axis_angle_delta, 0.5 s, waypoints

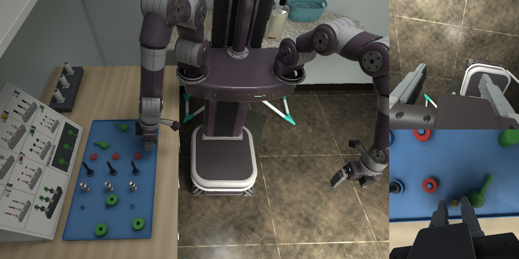R 326 -354 831, 2 -17 -98, -99 -15 0, 26. L 451 371 777, 0 0 -100, 0 -100 0, 94. Base. Camera 839 -183 1633, -59 0 -81, -1 100 1

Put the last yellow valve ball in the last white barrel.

right position: 0.0 0.0 -1.1; rotation: -0.36 -0.92 0.15 0.2
left position: 0.0 0.0 0.0; rotation: 0.94 0.33 -0.06 0.1
base: 0.0 0.0 0.0
